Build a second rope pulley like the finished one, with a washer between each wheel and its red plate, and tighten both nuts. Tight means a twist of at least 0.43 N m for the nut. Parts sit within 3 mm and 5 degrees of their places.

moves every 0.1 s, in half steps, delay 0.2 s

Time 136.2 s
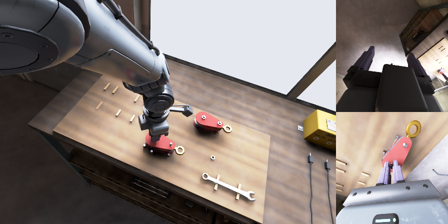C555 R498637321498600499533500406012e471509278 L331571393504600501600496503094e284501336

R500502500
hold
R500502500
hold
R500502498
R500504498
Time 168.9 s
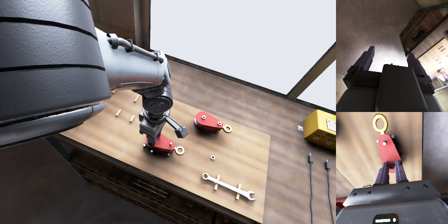C555 R498638320499600501466500406021e475516270 L331571393503600501600496503094e284501336

R502500500502394500500
R500500500500436500500
hold
hold
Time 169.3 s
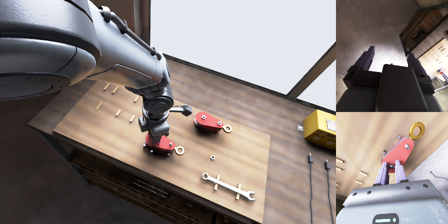C555 R498638321499600499547500412021e473511276 L331571393503600501600496503094e284501336

hold
hold
R500500500500500500497
R500500500500500500497
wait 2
R500500500500500500497
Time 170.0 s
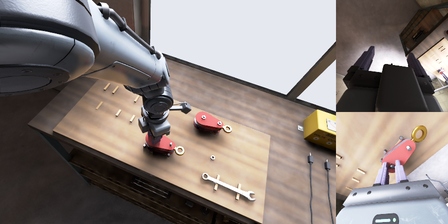C555 R498638321499600499548500412019e473511276 L331571393504600501600496503094e284501336

hold
R500500500500500500497
hold
R500500500500500500497
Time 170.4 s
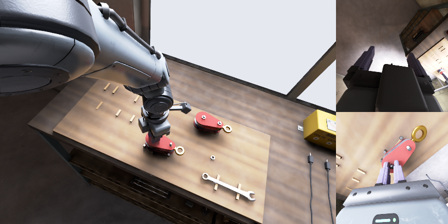C555 R498638321499600499548500412013e473511276 L331571393504600501600496503094e284501336

hold
R500500500500500500497
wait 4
R500500500500508500500
R500500500500536500500
R500500500500564500500
R500500500500576500500
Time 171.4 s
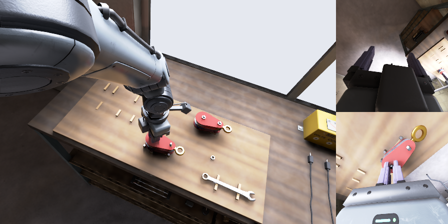C555 R498638321499600499542500409012e473512275 L331571393504600501600496503094e284501336

R500500500500578500500
R500500500500578500500
R500500500500580502500
R500500500500580502500
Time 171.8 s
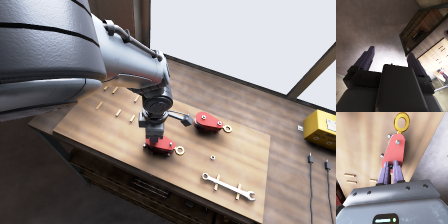C555 R498638321499600500487500401012e475515271 L331571393504600501600496503094e284501336

R500500500500578500500
R500500500500578500500
R500500500500578500500
R500500500500578500500
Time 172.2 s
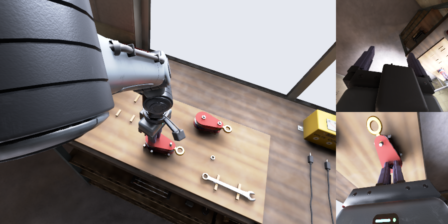C555 R498638320498600501433500426012e476518268 L331571393504600501600496503094e284501336

R500500500500578500500
R500500500500578502500
R500500500500578502500
R500500500500580500500
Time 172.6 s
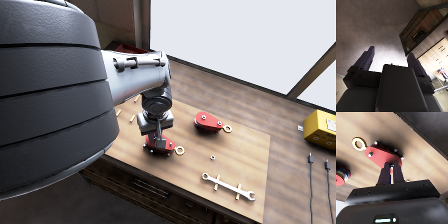C555 R497638320499600502403500476012e477521266 L331571393504600501600496503094e284502336

R500500500500580500500
R500500500500578500500
R500500500500578500500
R500500500500578502500
